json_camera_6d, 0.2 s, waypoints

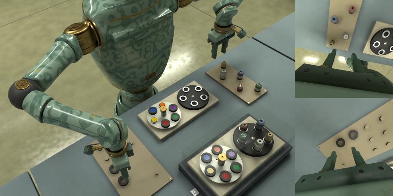R -82 234 919, 8 66 74, -31 -69 65, 48. L 312 -197 1193, 8 66 74, -81 48 -34, 47. Camera 1764, -8 -67 -74
{"right": {"position": [-0.082, 0.234, 0.919], "rotation": [-0.947, 0.285, -0.148, -0.310, -0.692, 0.652], "gripper": 0.048}, "left": {"position": [0.312, -0.197, 1.193], "rotation": [0.584, 0.573, -0.575, -0.808, 0.481, -0.341], "gripper": 0.047}}

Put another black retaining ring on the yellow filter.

{"right": {"position": [-0.093, 0.260, 0.927], "rotation": [-0.933, 0.314, -0.176, -0.351, -0.680, 0.644], "gripper": 0.043}, "left": {"position": [0.312, -0.197, 1.193], "rotation": [0.584, 0.574, -0.574, -0.808, 0.481, -0.341], "gripper": 0.047}}
